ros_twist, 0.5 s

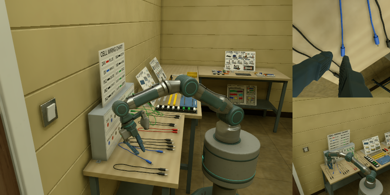R 462 454 80, -41 -7 -91, -65 -67 35, 19. Base. Camera 125 1365 716, 30 -89 -34, -95 -32 0

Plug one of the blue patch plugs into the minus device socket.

twist: {linear: {x: -0.043, y: -0.011, z: -0.048}, angular: {x: -0.04, y: 0.04, z: 0.50}}
gripper: {position: 0.019}
cmd_vel: {linear: {x: 0.000, y: 0.000}, angular: {z: 0.000}}
